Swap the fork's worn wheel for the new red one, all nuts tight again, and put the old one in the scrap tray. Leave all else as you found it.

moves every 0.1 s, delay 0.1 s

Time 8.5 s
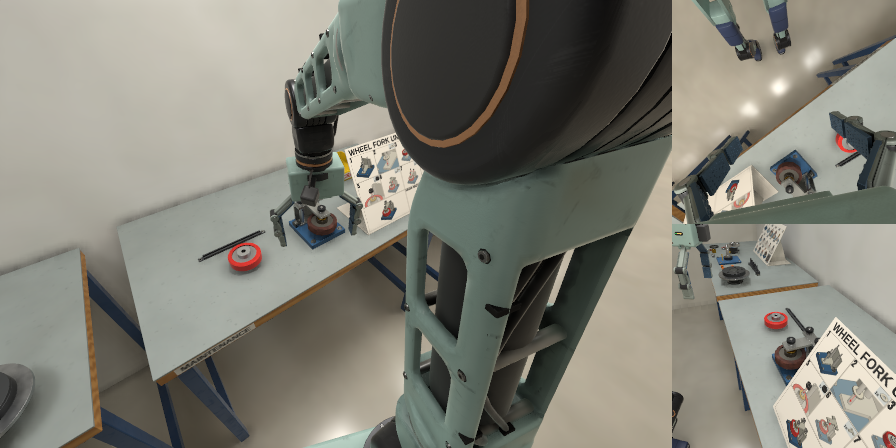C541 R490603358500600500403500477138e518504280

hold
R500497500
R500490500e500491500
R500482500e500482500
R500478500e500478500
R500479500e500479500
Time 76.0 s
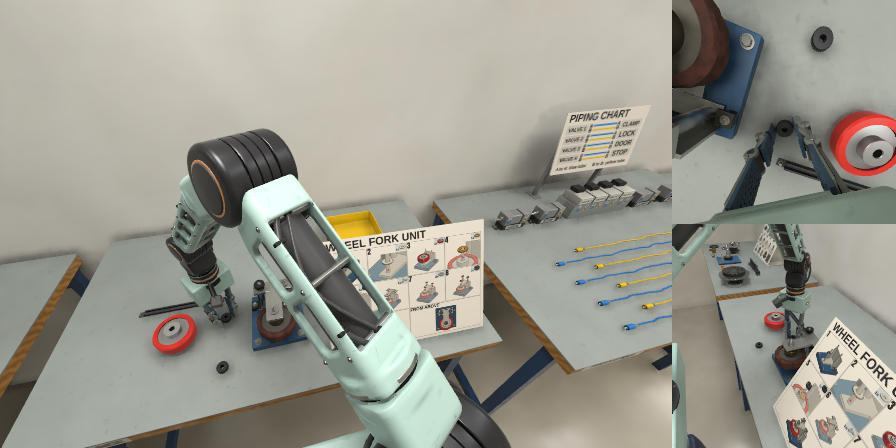C541 R423673352500600500435500424038e474541317

R500500500
hold
hold
R500491500
R500482500500502500500
R501477500500511500500
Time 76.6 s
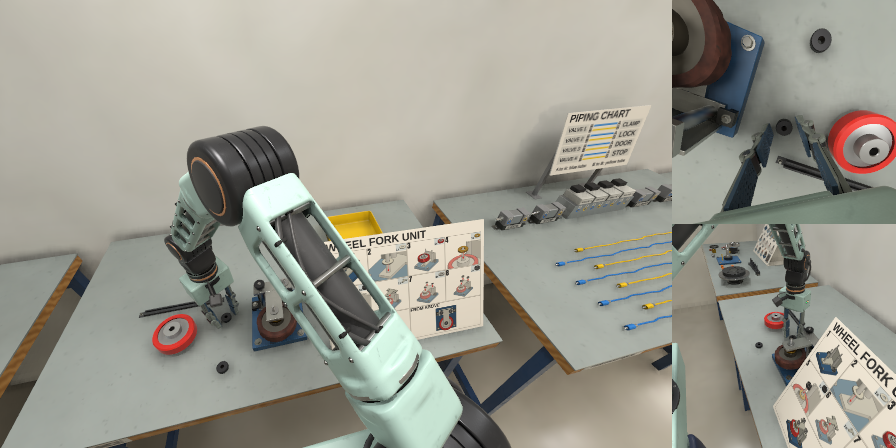C541 R423670352500600500435500424042e475540316

R502476500500523500500
R503476500500537500500
R505476501500548500500
R506476502500552500500
R507476503500553500500
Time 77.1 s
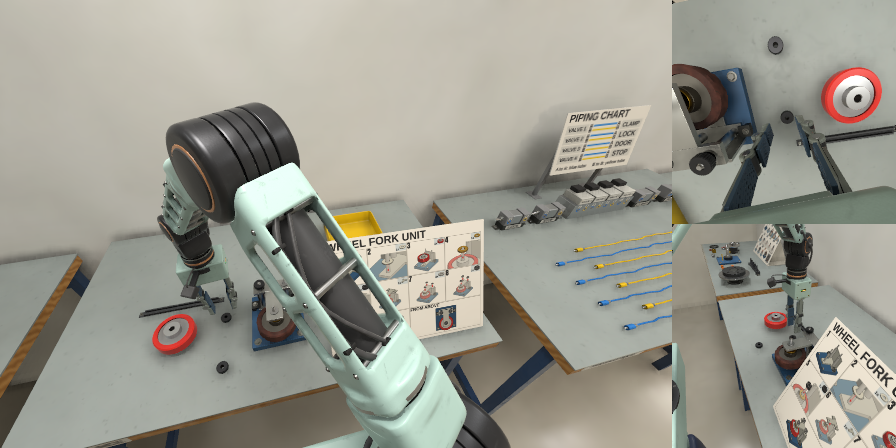C541 R425657352499600500403499477042e476532309

R509478503499554500500
R510479503499553500500
R512479504500553499500
R513480504500553499500
R515482505500553500500
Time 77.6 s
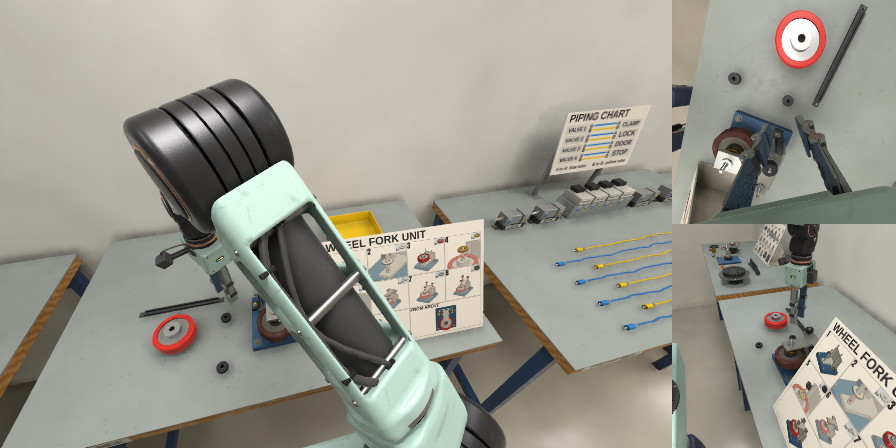C541 R431645354500600500429500571042e477525299

R517483506500553500500
R519484506500553500500
R519487506499553499500
R521490507499554499500
R521494508500552500500
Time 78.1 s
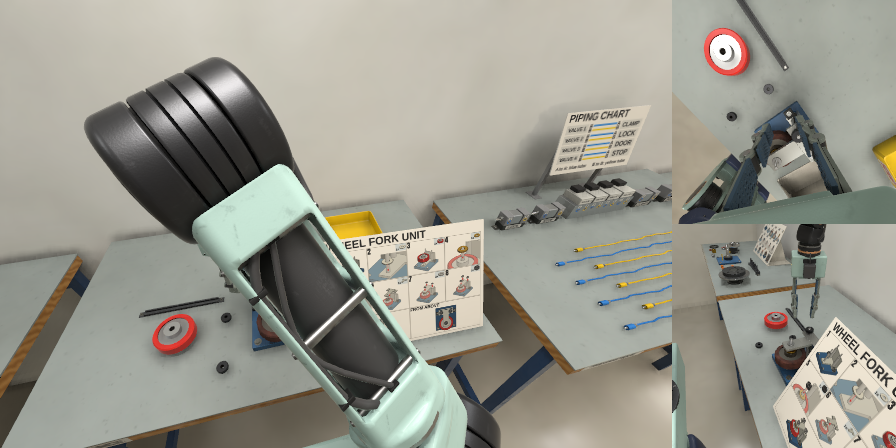C541 R440636358500600500523500597042e478521293

R521502506500546500500
R519510505500540499500
R511518504500524499500
R504521502500510500500
R502519500
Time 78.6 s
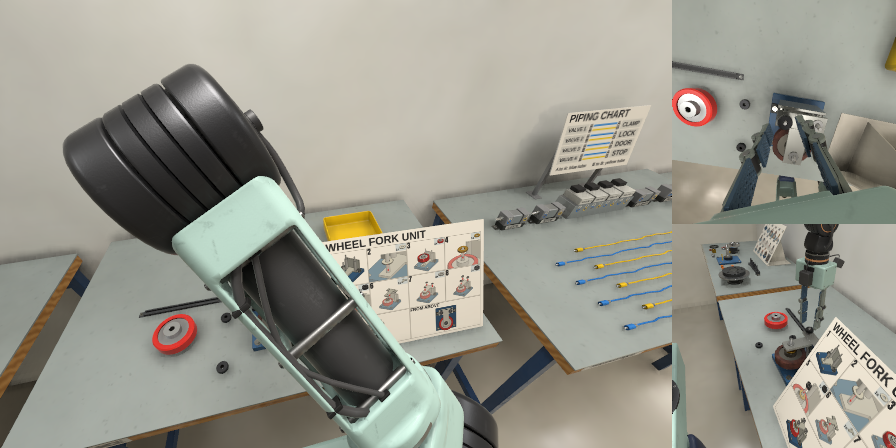C541 R449641360500600500579500561042e476522291

R500513499
R499507500
R500503500
R500501500
hold
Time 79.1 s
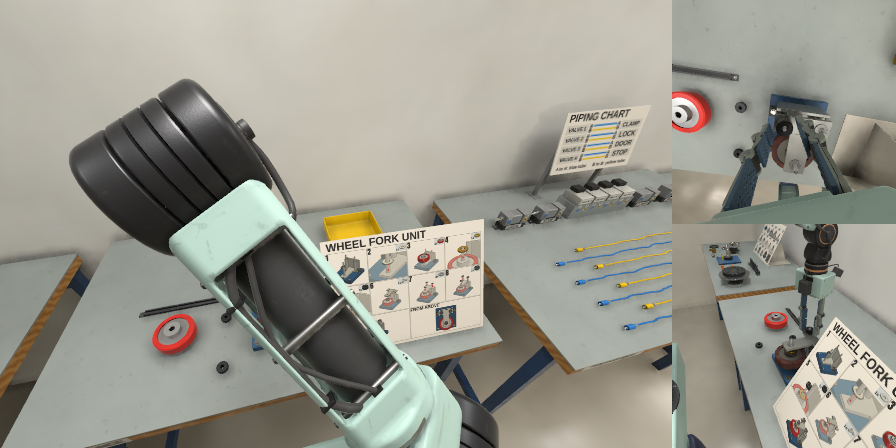C541 R449646360500600500580500560042e474525293

hold
R500500501
R500500501500500500473
hold
hold
hold
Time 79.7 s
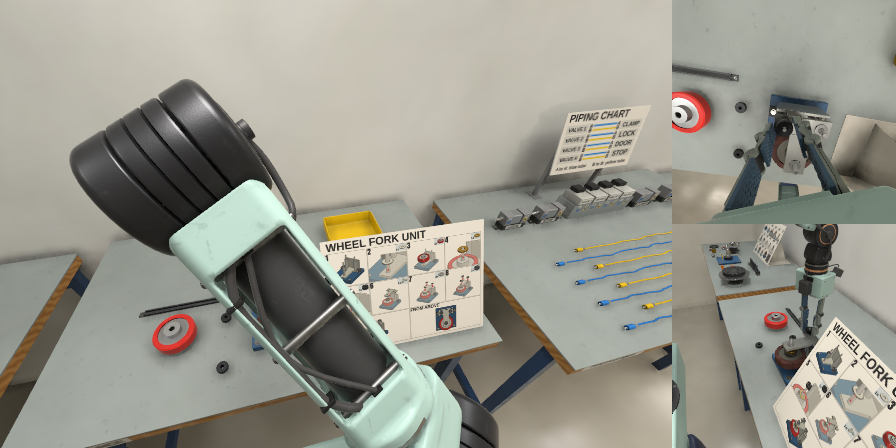C541 R449646360500600500580500560028e474525293

R500499500
hold
hold
R500499500500497500500
R500499500500491500500
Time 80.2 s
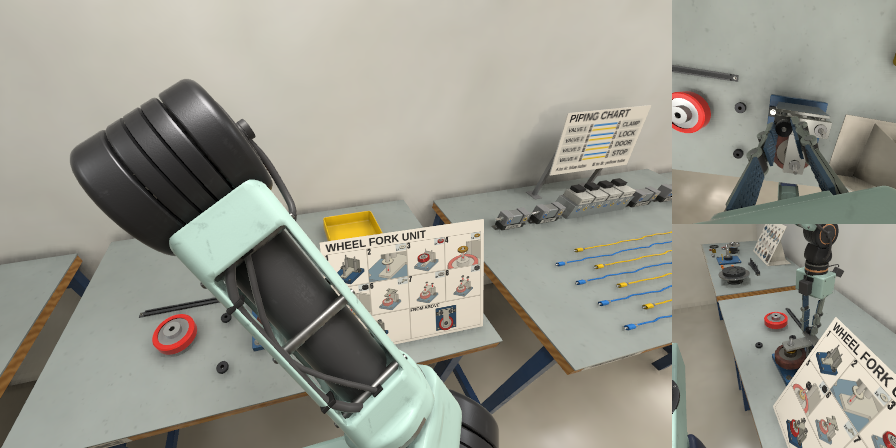C541 R449646360500600500580500560026e474525293

R500499500500472500500
R500499500500452500500
R500499500500443500500
R500499500500442500500
R500499500500441500500
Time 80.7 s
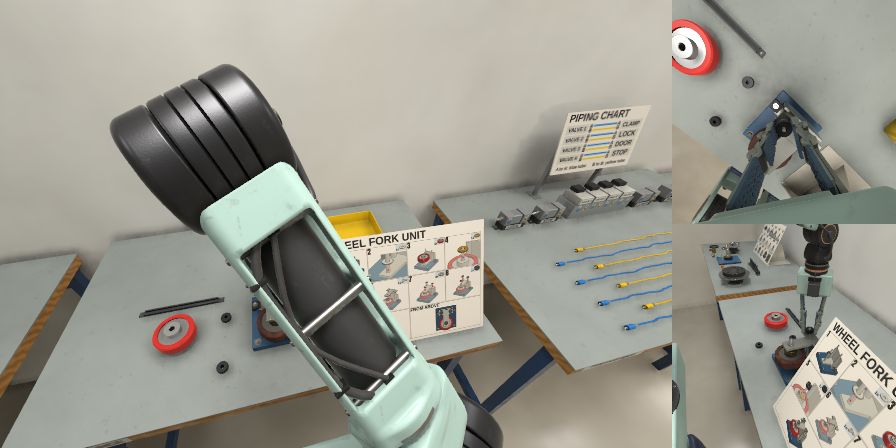C541 R449646360500600500520500598026e478523296

R500499500500443500500
R500499500500442500500
R500499500500442500500
R500499500500443500500
R500499500500443500500
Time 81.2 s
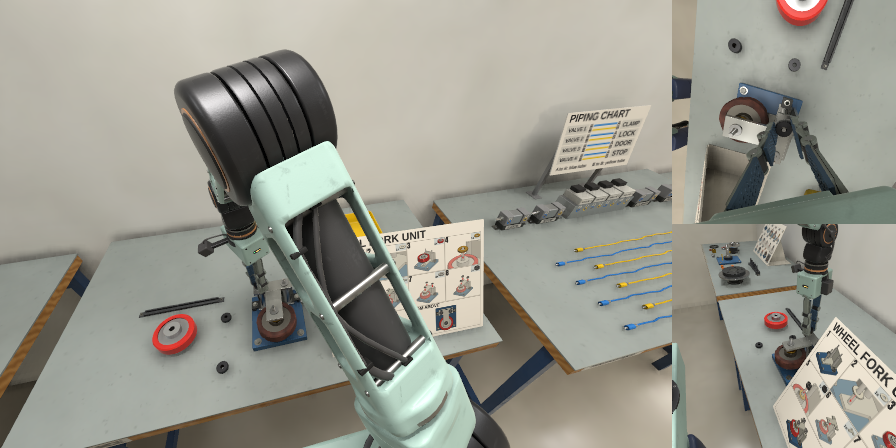C541 R449646360500600500422500562026e485521302

R500499500500443500500
R500499500500442500500
R500499500499443500500
R500499500499444500500
R500499500500442500500
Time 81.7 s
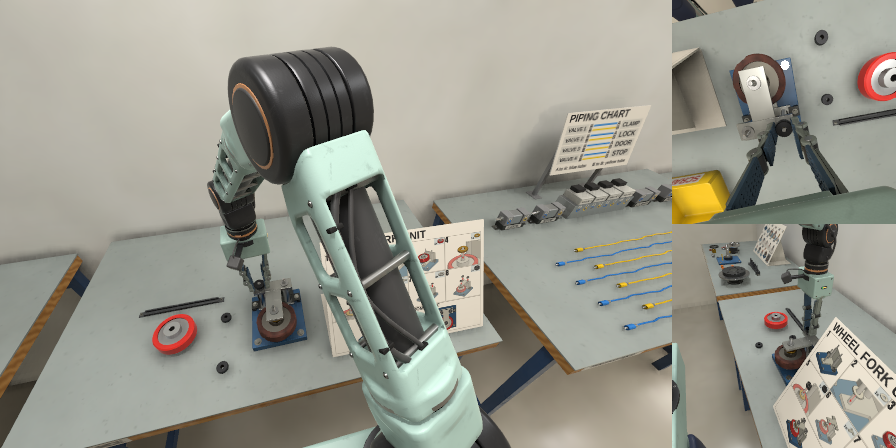C541 R449646360500600500408500460026e493521307

R500499500500443500500
R500499500500444500500
R500499500500442500500
R500499500500442500500
R500499500500443500500
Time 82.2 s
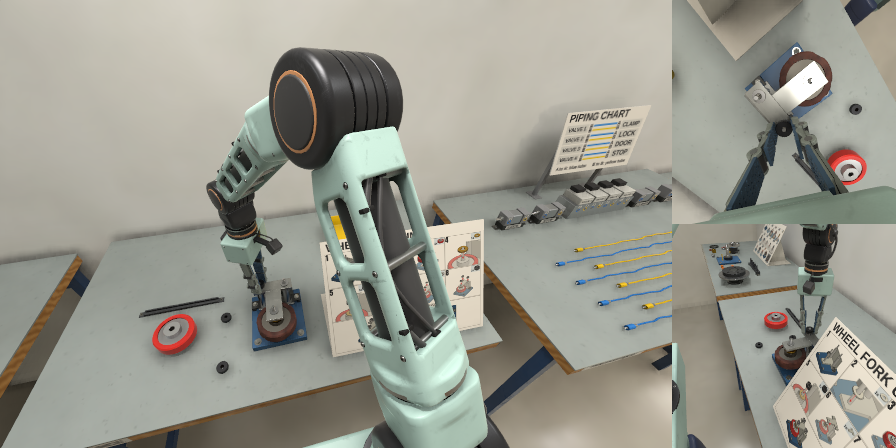C541 R449646360500600500493500400026e500521313

R500499500500443500500
R500499500500442500500
R500499500500442500500
R500499500500443500500
R500499500500442500500
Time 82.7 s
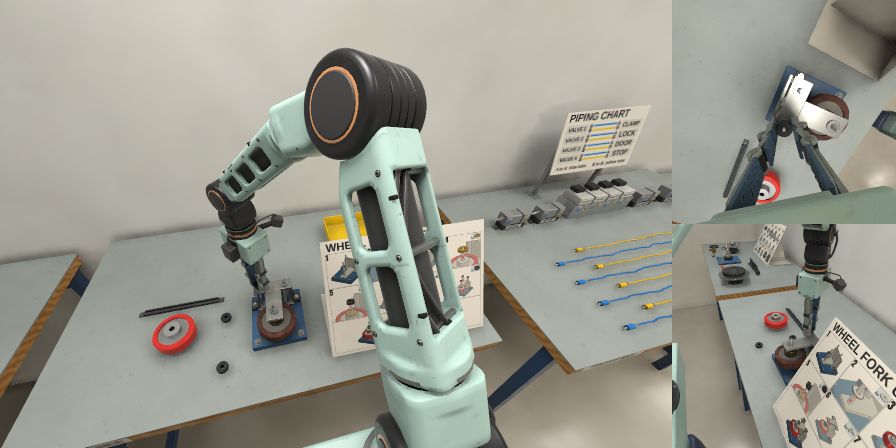C541 R449646360500600500585500448026e507523319

R500499500500444500500
R500499500500443500500
R500499500500447500500
R500499500500466500500
R500499500500488500500
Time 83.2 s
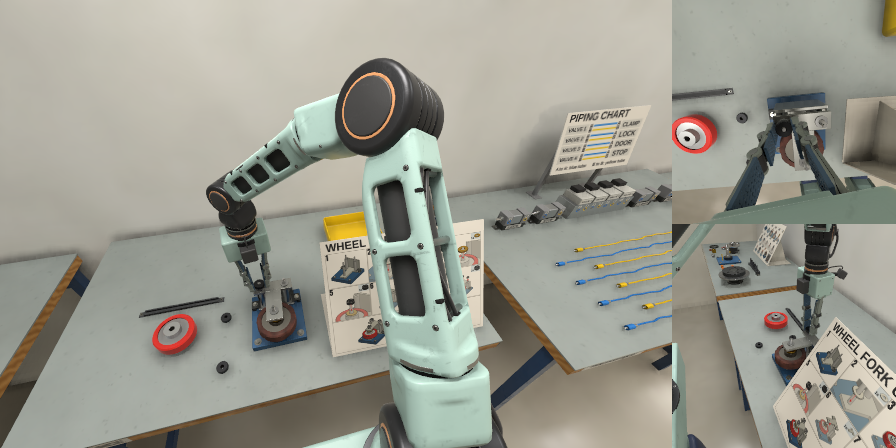C541 R449646360500600500590500544026e514527326

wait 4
R500498500
hold
hold
R500498500500525500516
R500498500500550500500
R500498500500559500500
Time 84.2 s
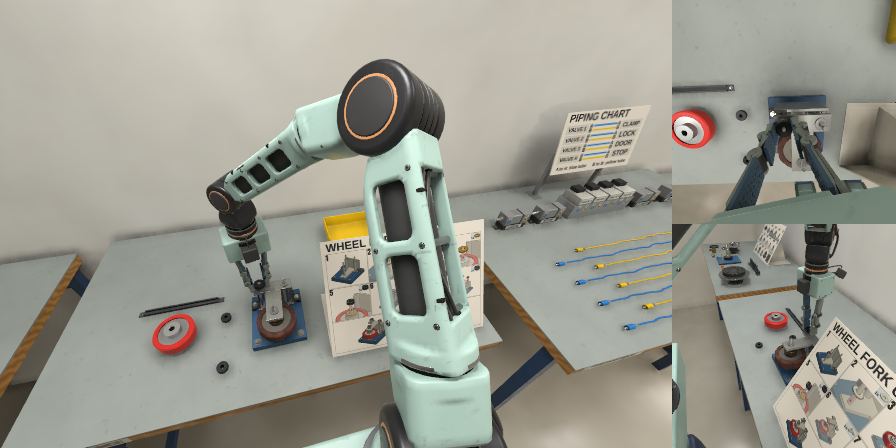C541 R449646360500600500594500535026e514527325

R500499499500559500500
R500500500500559500500
R500500500500559500500
R500500500499559500500
R500500500499560500500
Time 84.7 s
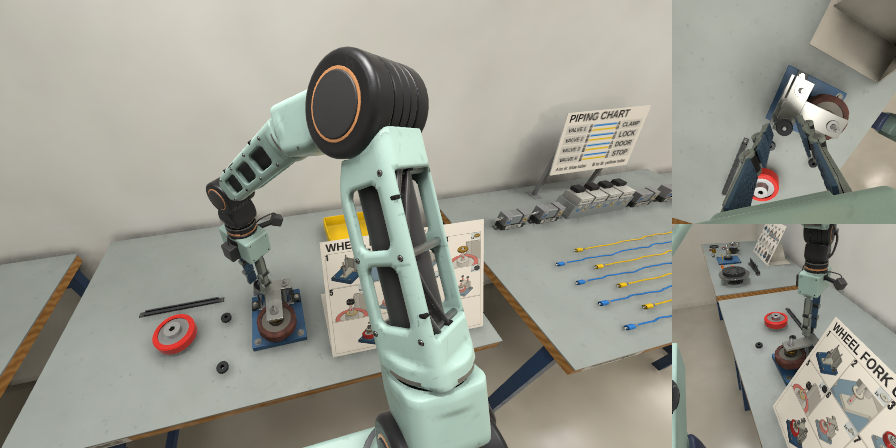C541 R449645361500600500573501431042e506523318

R500500500500558500500
R500500500500559499500
R500500499500559499500
R500500500500559500500
R501500500500558500500
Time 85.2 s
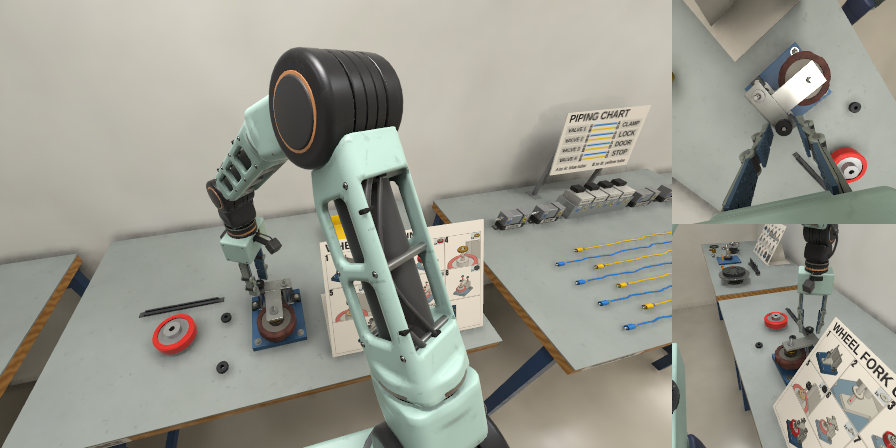C541 R449645360500600500469500405042e499521312

R501500500500558500500
R499500500500558500500
R500500500500559500500
R500500500500560500500
R500500500500560500500
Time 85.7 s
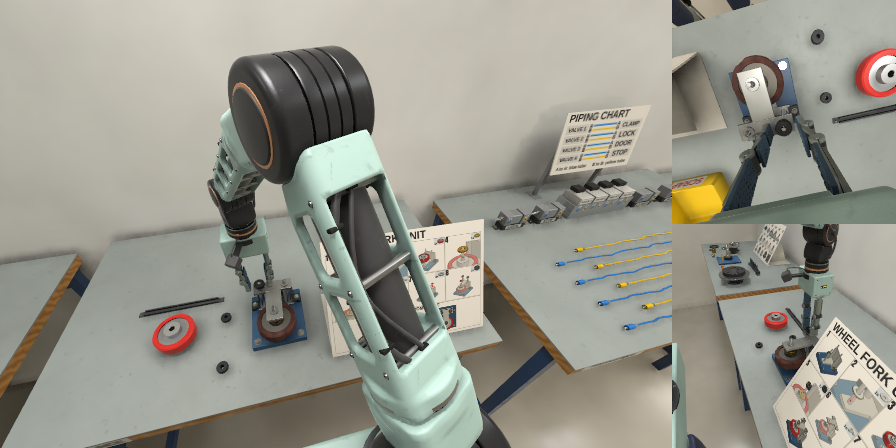C541 R449645361500600500401500485042e492520307

R500500500500559500500
R500500500500559500500
R500500500500558500500
R500500500500558500500
R500500500500558500500
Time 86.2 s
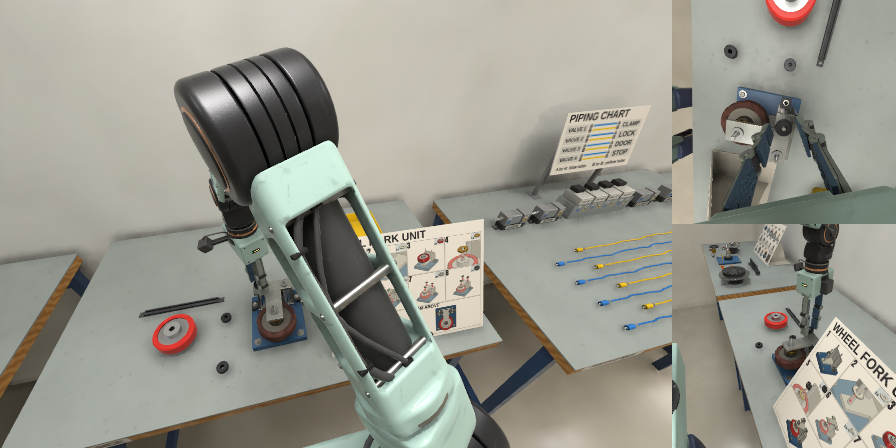C541 R449645360499600500445500583042e485521301

R500500499500552500473
R500500499500510499500
R500500500500464499500
R501500501500444500500
R501500500500441500500
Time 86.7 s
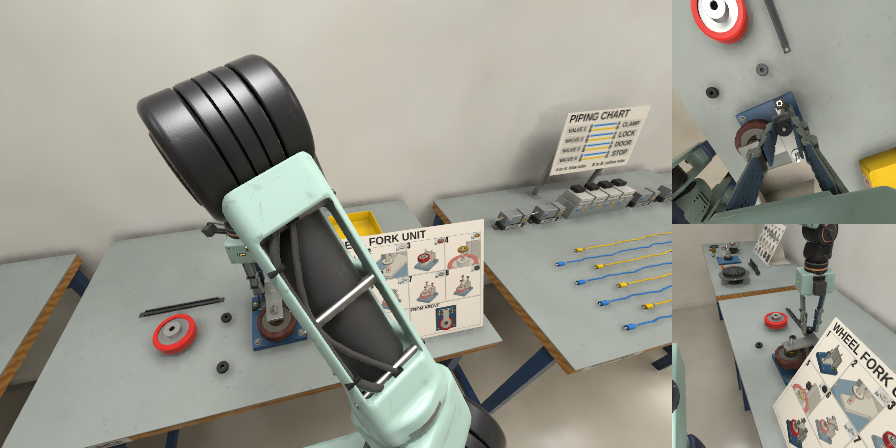C541 R449645360500600500480500598027e482522299

R500500500500441500500
R500500500500440500500
R500500500499440500500
R500500500499440500500
R500500500500440500500
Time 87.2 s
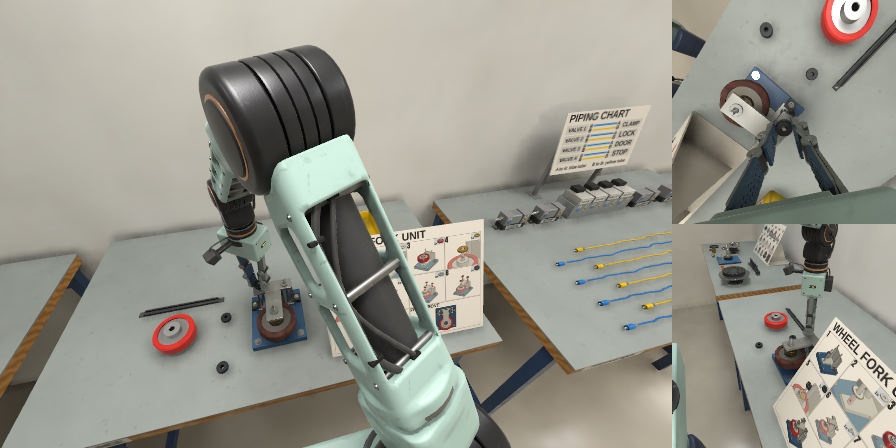C541 R449645360500600500403500525026e490520305

R500500500500441500500
R500500500500442500500
R500500500500440500500
R500500500500441500500
R499500500500441500500
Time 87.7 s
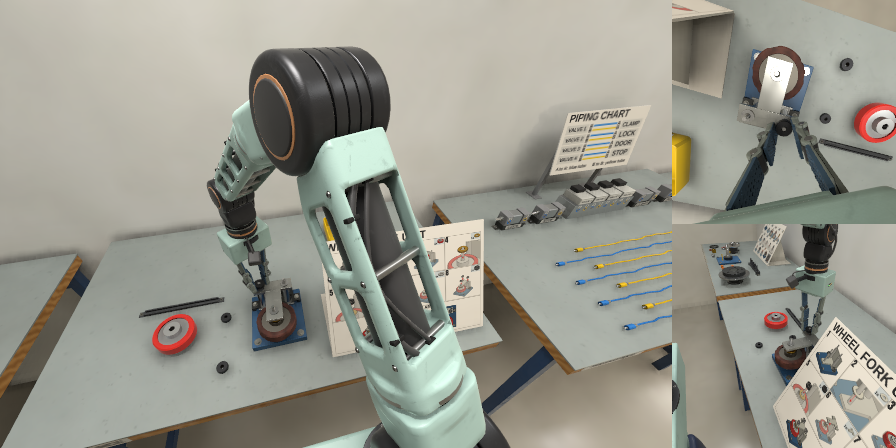C541 R449645360500600500436500423026e497520310

R499500500500441500500
R499500500500440500500
R499500500500442500500
R499500500500442500500
R499500500500441500500
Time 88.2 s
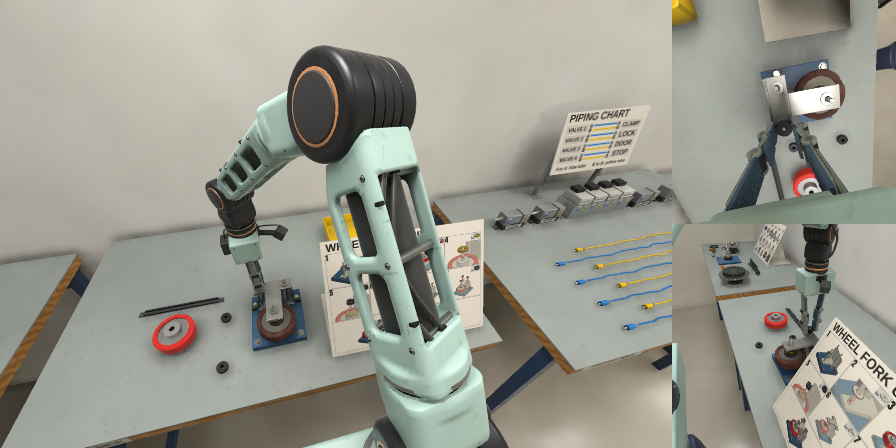C541 R449645360500600500541500409026e504522316

R499500500500440501500
R500500500499441501500
R499500500500442500500
R500500499500440500500
R500500499500444500500
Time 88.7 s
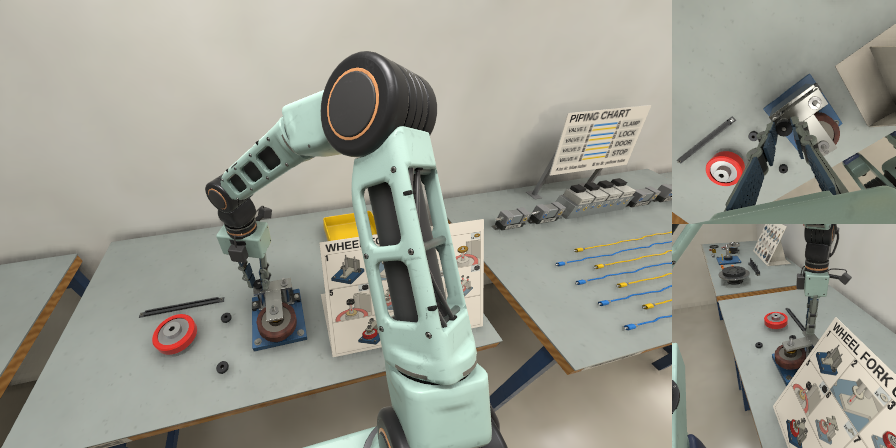C541 R449645360500600501600500508026e513526324

R500500500499466500500
R500500500499488500500
R500500500500498500500
hold
R500500500500504500516
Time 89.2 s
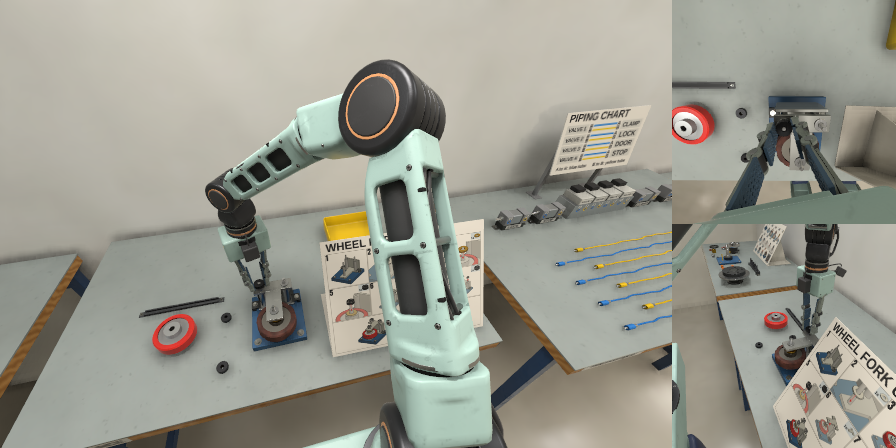C541 R449645360500600500588500548026e515528326

R500500499500525500500
R500500499500547500500
R500500500500557500500
R500500501500560500500
R500500501500560500500
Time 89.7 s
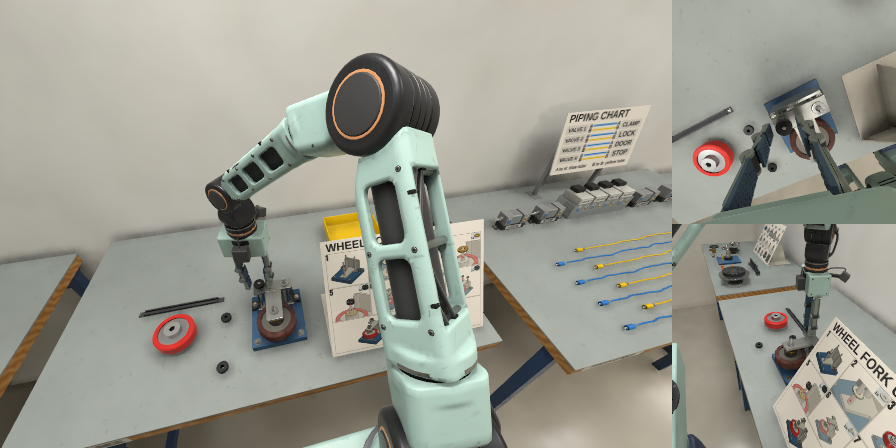C541 R449645360500600500600500492042e511525323

R500500500500559500500
R500500500500559500500
R500499500500560500500
R500499500500559500500
R500500500500559500500
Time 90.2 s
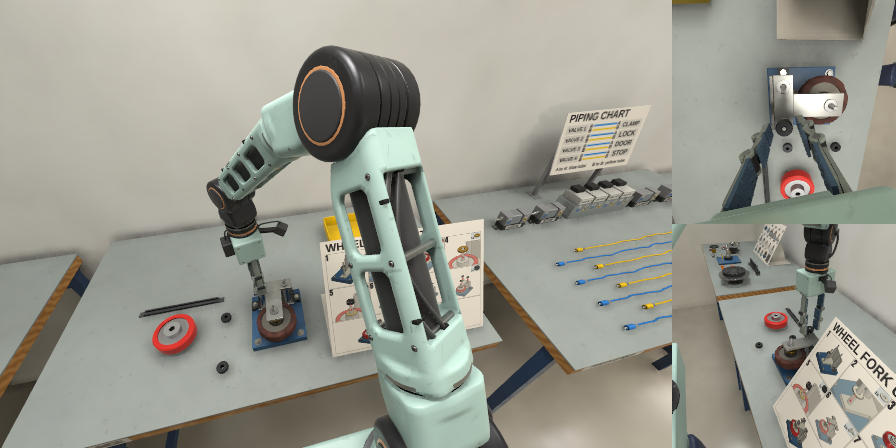C541 R449645361500600500535500406042e504522316

R500500500500559499500
R500500500500558499500
R500500500500560500500
R500500499500560500500
R500500500500559500500
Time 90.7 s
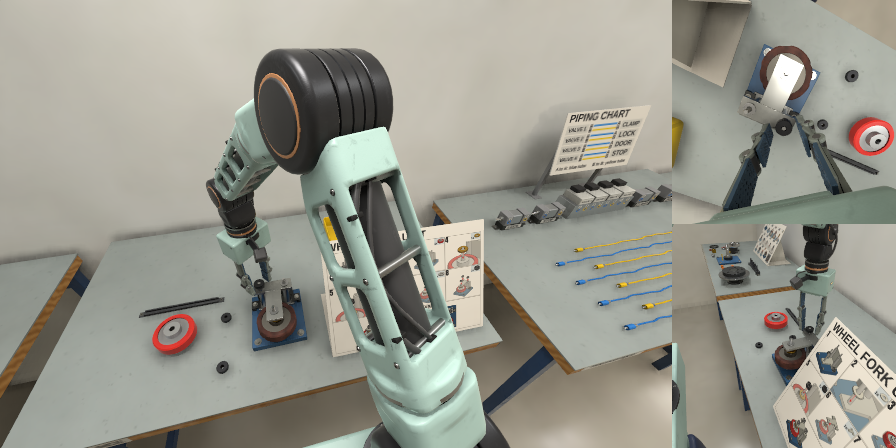C541 R449645361500600500432500427042e496521310

R500500500500559500500
R500500500500559500500
R500500500500560500500
R500500500500559500500
R500500500500558500500
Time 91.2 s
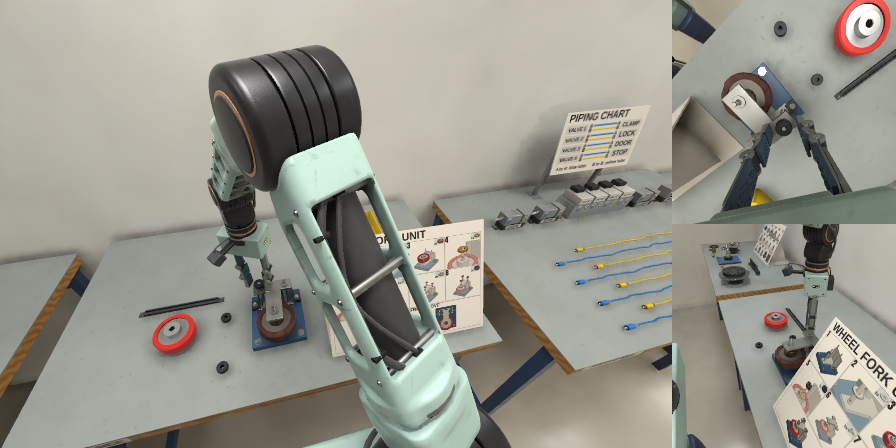C541 R449645361500600500405500531042e489520304

R500500500500559500500
R500500500500560500500
R500500500500559500500
R500500499500550499473
R500501500500510499500
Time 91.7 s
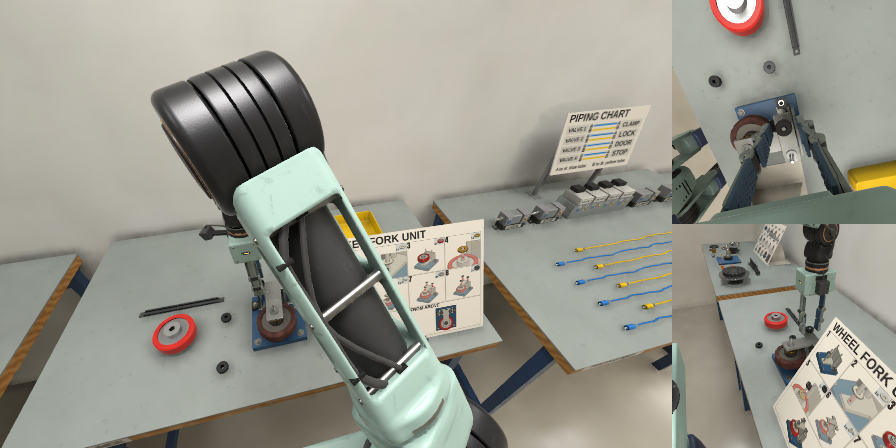C541 R449645360499600500485500599042e482521299

R500501500500464500500
R501500501500444500500
R500499500500442500500
R500499500500441500500
R500499500500440501500
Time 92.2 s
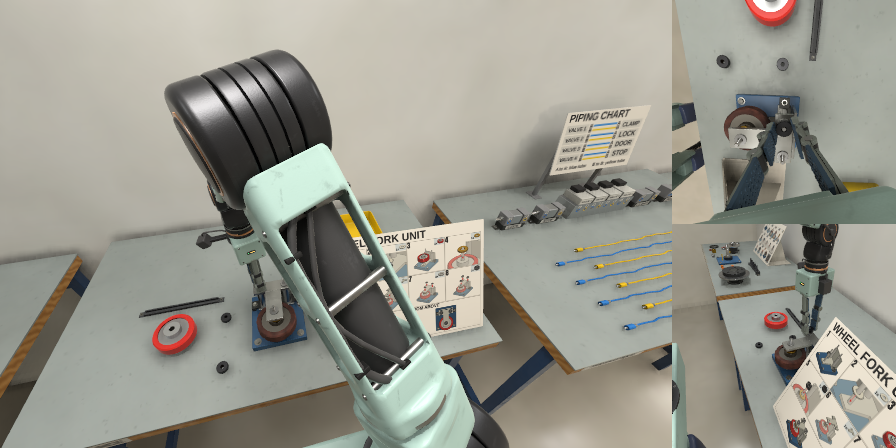C541 R449645360500600500440500580026e485521301

R500499500500441500500
R500499500500441500500
R500499500500441500500
R500499500500441500500
R500499500500441500500
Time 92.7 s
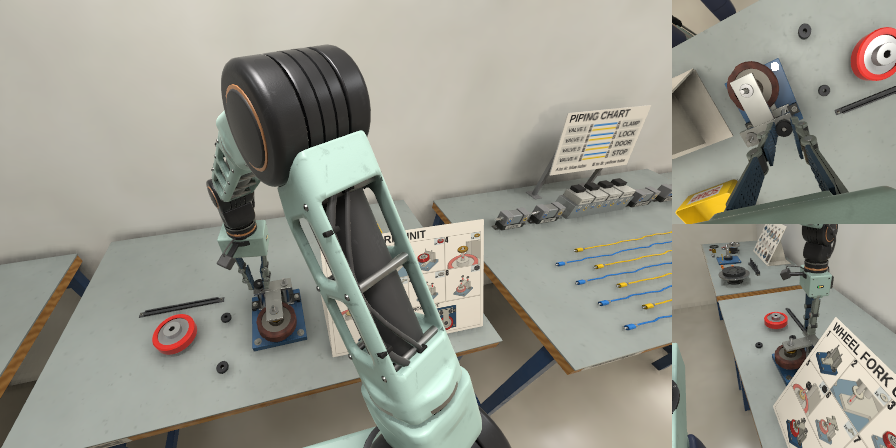C541 R449645360500600500402500480026e492520307

R499499500500440500500
R499499500500440500500
R499499500500440500500
R499499500500441500500
R499499500500442500500
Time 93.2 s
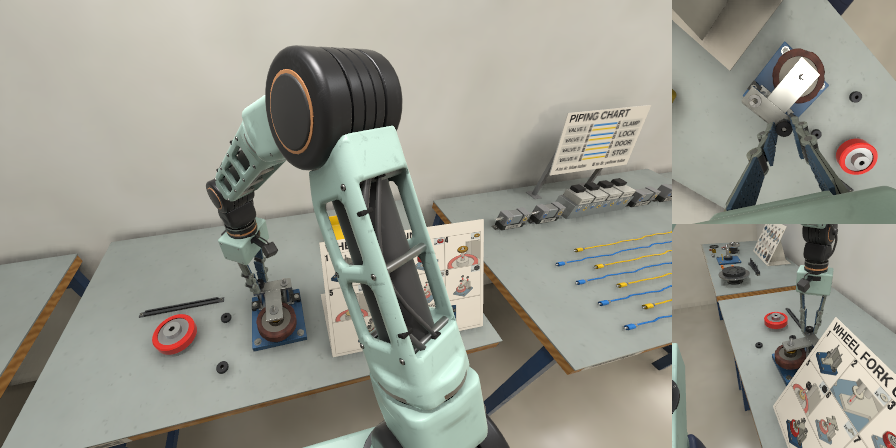C541 R449645360500600500476500403026e500521312

R499499500500442500500
R499499500500440500500
R499499500500440500500
R499499499500440500500
R499499499500441500500
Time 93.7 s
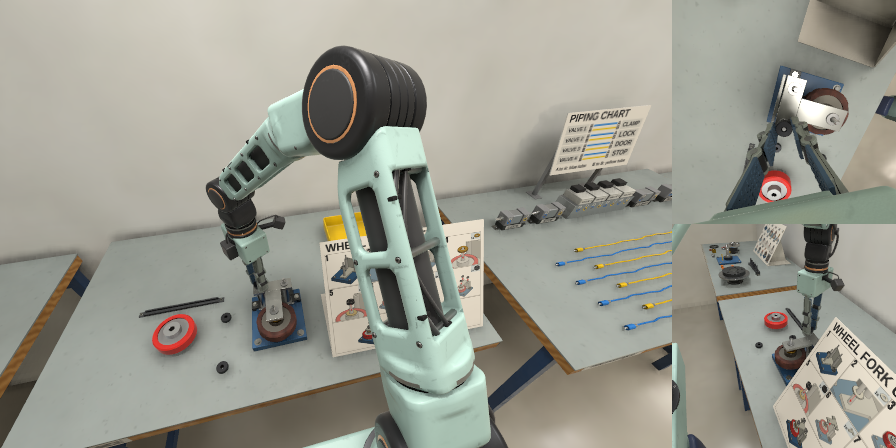C541 R449645360500600500577500436026e507523319

R500499499500442500500
R500499499500442500500
R500499499500446500500
R500499499500466500500
R500499499500488500500
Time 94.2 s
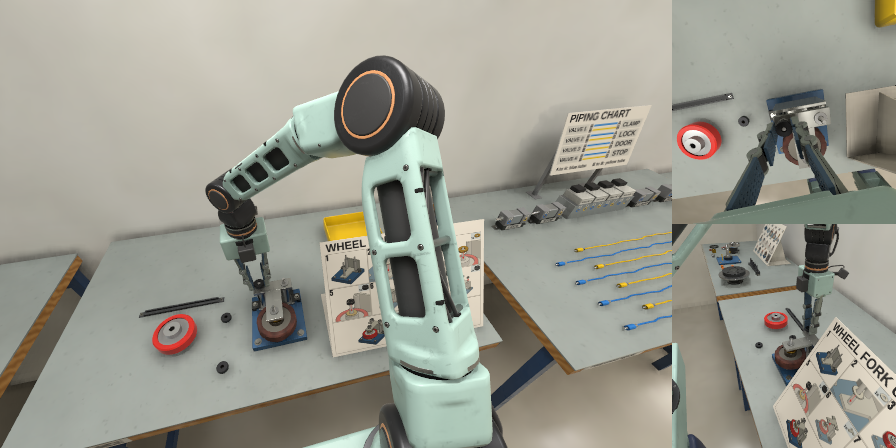C541 R449645360500600500592500539026e515527325

hold
hold
R500499499500526500516
R500499499500550500500
R500499499500559500500
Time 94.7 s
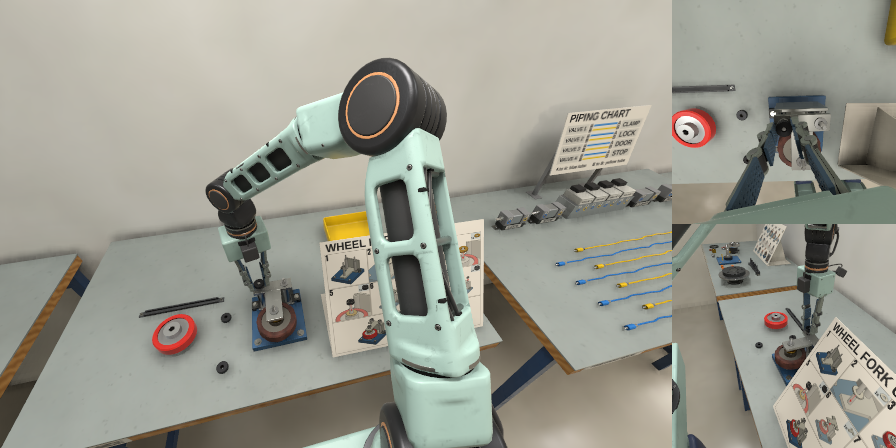C541 R449645360500600500597500524029e513526324

R501500500500560500500
R501500501500559500500
R500500500500559500500
R499500500500559500500
R500500500499559500500
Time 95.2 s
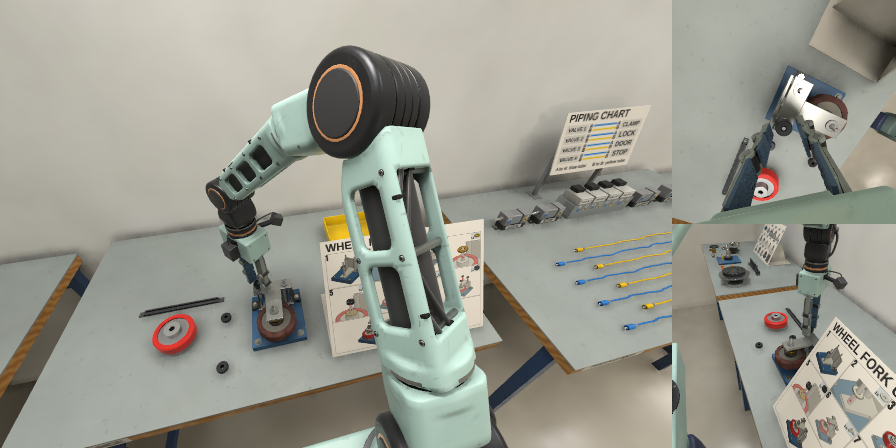C541 R449644360500600500573500431042e507523318

R500500501500559500500
R500500500500560500500
R500500499500560500500
R500500500500558500500
R500500500500559500500
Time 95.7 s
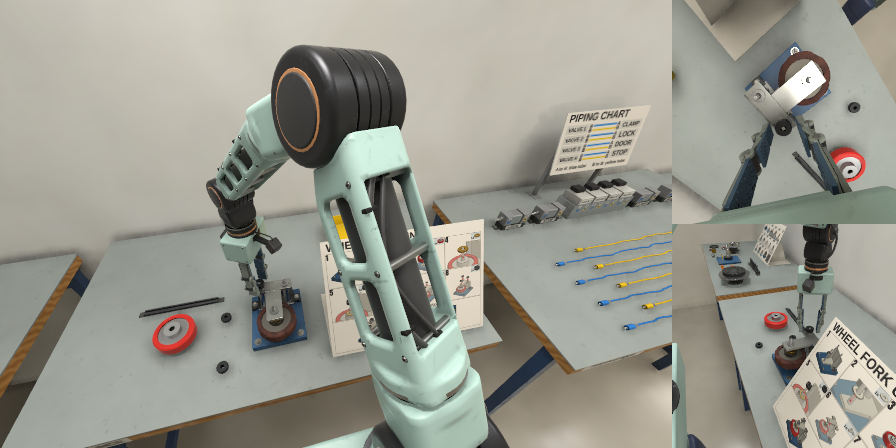C541 R449645360500600500470500405042e499521312

R500500500500558500500
R500500500500560500500
R500500500500560500500
R500500500500559500500
R500500500500558500500
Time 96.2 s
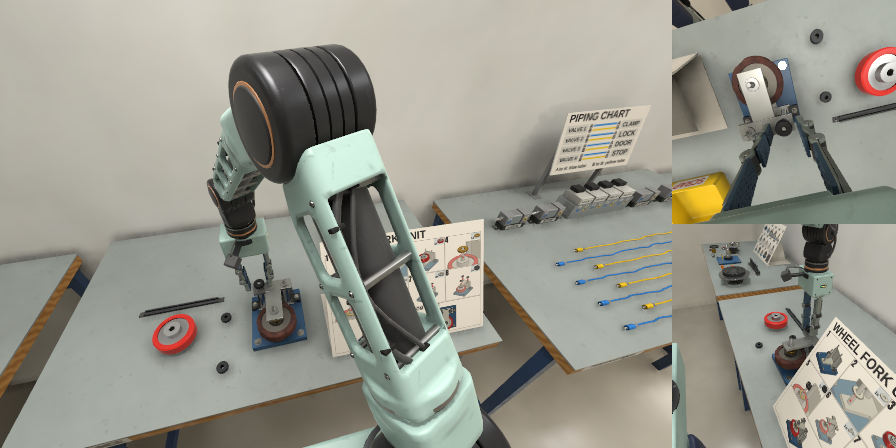C541 R449645360500600500401500487042e492520306

R500500500500560500500
R500500500500559500500
R500500500500559500500
R500500500500558500500
R500500500500558500500
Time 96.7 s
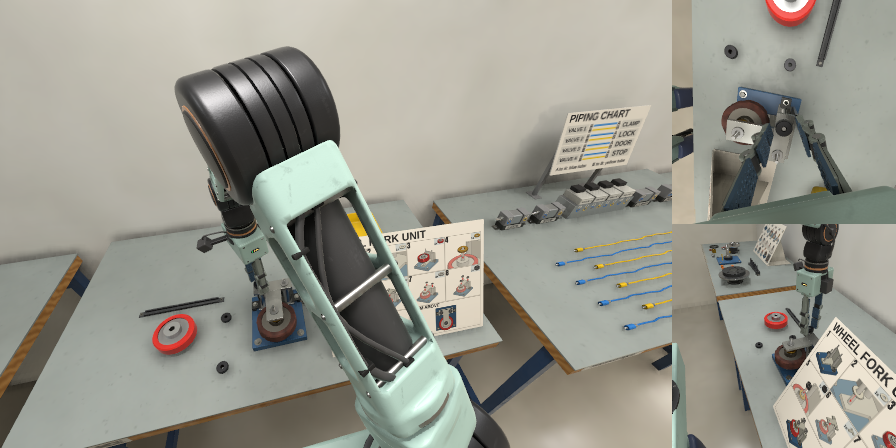C541 R449645360500600500445500584042e485521301

R500500500500550500473
R500500500500510500500
R500500500500465500500
R501500501500444500500
R501500500500440500500
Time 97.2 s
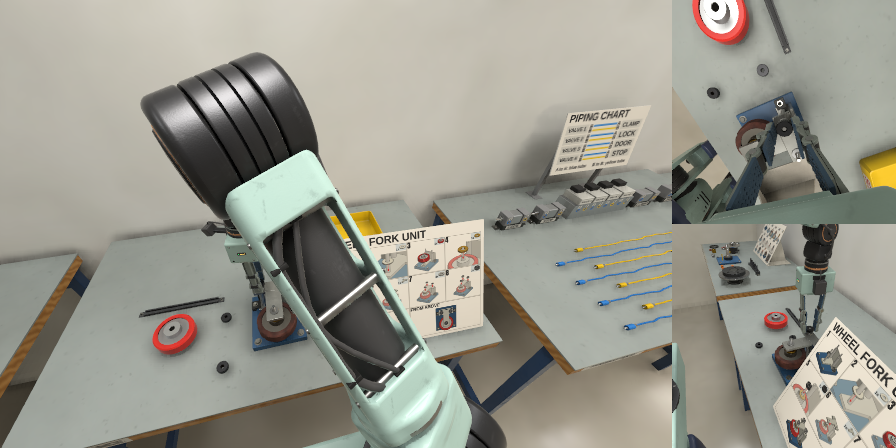C541 R449645360500600500481500598027e483521299

R500500500500439500500
R500500500500440500500
R500500501500441500500
R500500501500441500500
R500500501500440500500
